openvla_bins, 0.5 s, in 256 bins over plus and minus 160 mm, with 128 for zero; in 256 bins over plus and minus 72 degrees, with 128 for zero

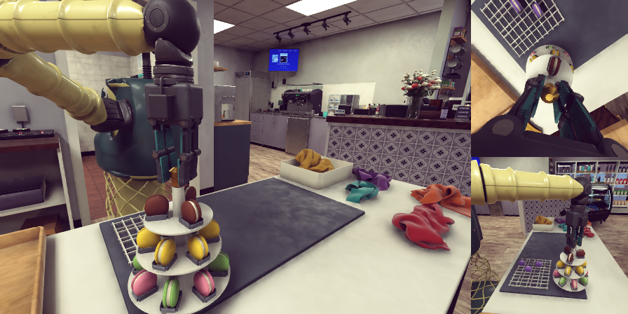R -103 24 404, -2 97 24, 96 9 -26, 27. Camera 1180, 2 -97 -24

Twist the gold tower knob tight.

128 128 128 126 226 152 2
